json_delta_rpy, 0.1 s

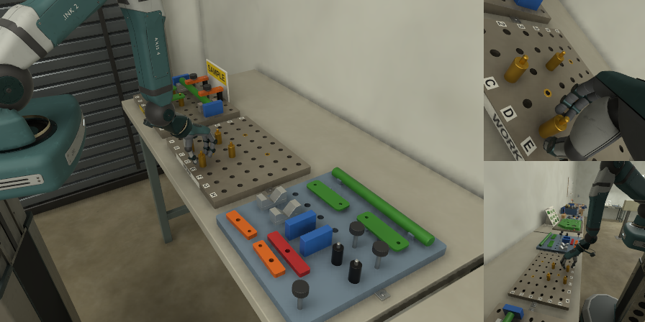R 413 269 913, 4 2 -100, 81 59 5, 35, tips 15 22 124, 24 72 125, 6 72 125. Base. Camera 370 -730 1529, 14 83 -54, 98 -20 -6

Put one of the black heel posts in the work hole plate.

{"arm": {"position": {"x": 0.3, "y": -1.0, "z": 12.7}}}
